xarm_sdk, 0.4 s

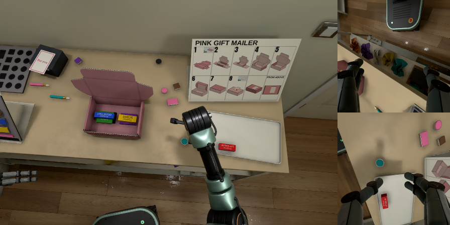R 487 -438 125, 17 -9 -98, 93 -32 19, 46, tips 0 -32 145, 12 31 146, -12 31 147. L 418 241 88, -1 -46 -89, 1 89 -47, 126, tips 0 75 145, 12 -74 147, -12 -74 147. Base. Camera 252 -298 1004, 34 -6 -94, -19 -98 0
right.set_servo_cartesian([487.1, -438.2, 125.1, 169.1, 1.5, 70.7])
right.set_gripper_position(309)
right.move_thumb(0.0, -31.9, 145.5)
right.move_index(11.5, 30.8, 146.4)
right.move_middle(-11.5, 31.4, 147.2)
left.set_servo_cartesian([418.4, 241.3, 88.3, -152.3, -0.1, 179.0])
left.set_gripper_position(850)
left.move_thumb(0.0, 74.8, 145.4)
left.move_index(11.5, -73.7, 146.6)
left.move_middle(-11.5, -74.3, 146.8)
base.move(0.0, 0.0, 0.0)

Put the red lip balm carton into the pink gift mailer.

right.set_servo_cartesian([430.7, -537.8, 108.1, 179.4, 2.0, 70.7])
right.move_thumb(0.0, -31.7, 145.4)
right.move_index(11.5, 31.0, 146.4)
right.move_middle(-11.5, 31.4, 147.1)
left.set_servo_cartesian([418.4, 241.1, 88.3, -152.4, -0.1, 179.0])
left.move_thumb(0.0, 74.7, 145.5)
left.move_index(11.5, -73.6, 146.7)
left.move_middle(-11.5, -74.2, 146.9)
base.move(0.1, 0.0, 0.0)
